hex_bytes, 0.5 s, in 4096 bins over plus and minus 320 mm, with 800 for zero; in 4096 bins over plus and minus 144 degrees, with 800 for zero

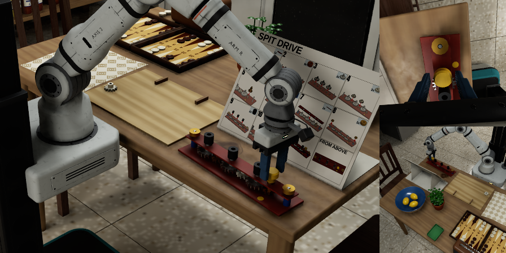R 224 845 1250, -1 100 0, -75 -1 -66, 45. Base. Camera 920, 2 50 86, 100 -3 0

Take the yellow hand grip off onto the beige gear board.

8027FE82A8078017FFC96800800800
